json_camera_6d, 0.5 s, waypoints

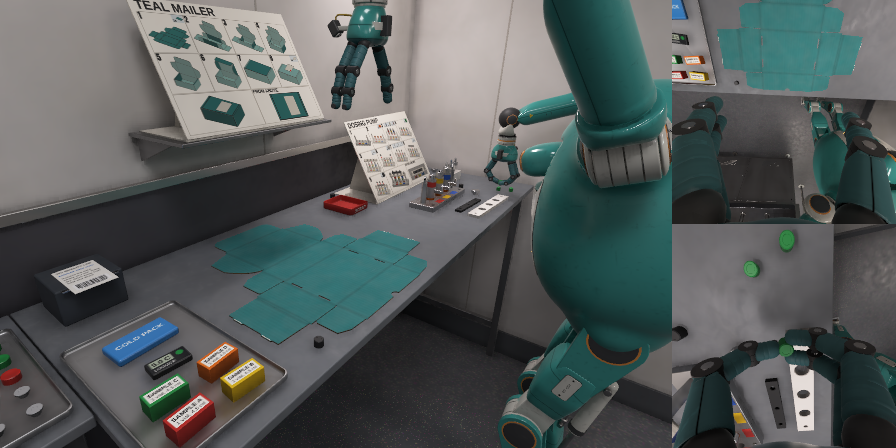R 595 -144 1444, 1 92 39, 70 27 -66, 4, tips 0 -12 129, 12 9 131, -12 8 130. L 55 -231 726, -1 92 38, 62 -29 73, 126, tips 0 75 145, 12 -74 147, -12 -74 147. Base. Camera 461, 0 -92 -38
{"right": {"position": [0.595, -0.144, 1.444], "rotation": [0.710, -0.281, 0.646, 0.704, 0.271, -0.657], "gripper": 0.004, "thumb": [0.000, -0.012, 0.129], "index": [0.012, 0.009, 0.131], "middle": [-0.012, 0.008, 0.130]}, "left": {"position": [0.055, -0.231, 0.726], "rotation": [-0.783, -0.245, 0.571, 0.622, -0.292, 0.727], "gripper": 0.126, "thumb": [0.000, 0.075, 0.145], "index": [0.012, -0.074, 0.147], "middle": [-0.012, -0.074, 0.147]}, "base": [0.000, 0.000, 0.000]}

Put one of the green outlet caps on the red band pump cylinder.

{"right": {"position": [0.526, -0.149, 1.407], "rotation": [0.920, -0.165, 0.355, 0.392, 0.357, -0.848], "gripper": 0.000, "thumb": [0.000, -0.007, 0.126], "index": [0.012, 0.004, 0.128], "middle": [-0.012, 0.004, 0.128]}, "left": {"position": [0.055, -0.231, 0.726], "rotation": [-0.783, -0.241, 0.573, 0.622, -0.297, 0.725], "gripper": 0.126, "thumb": [0.000, 0.075, 0.145], "index": [0.012, -0.074, 0.147], "middle": [-0.012, -0.074, 0.147]}, "base": [0.000, 0.000, 0.000]}
